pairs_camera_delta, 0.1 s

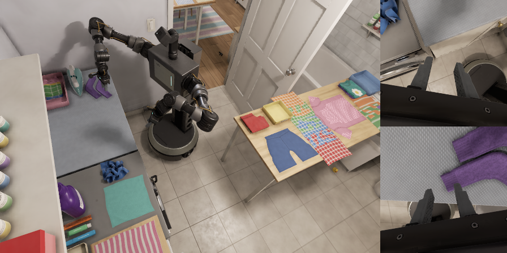R -668 -303 1682, -20 62 76, -64 -67 37, 36. L -271 -23 1399, -58 46 67, 13 -76 63, 38. Base. Camera 2238, 9 -56 -83

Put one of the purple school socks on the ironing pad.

R: position x=-2 y=+7 z=+16 rotation rx=+2.0 ry=-0.2 rz=-2.7 | L: position x=+0 y=+0 z=+0 | base forward=+0 left=+0 turn_left=+0.0
